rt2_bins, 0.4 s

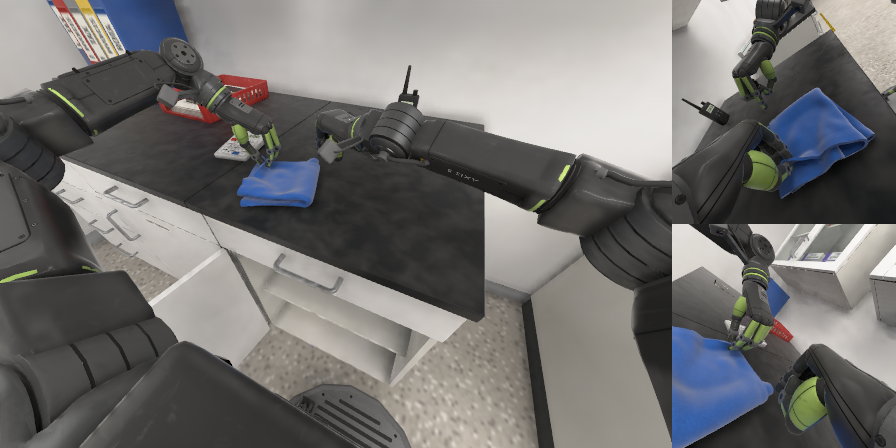R 515 268 945, 27 46 -84, 43 73 54, 0, tips 21 44 80, 17 48 124, 6 43 75, -10 40 66, -22 39 60. L 463 401 918, 2 -7 -100, -38 92 -7, 0, tips 16 -44 122, 21 -58 125, 4 -55 124, -12 -53 122, -28 -54 109. Camera 95 37 1194, 64 30 -71, 42 -91 0

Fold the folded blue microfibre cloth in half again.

0 128 128 128 128 128 128 254 128 128 128 128 128 128 128 128 128 128 128 128 128 128 128 128 129 125 129 128 128 251 126 150 137 129 115 132 128 120 130 128 122 128 128 121 128
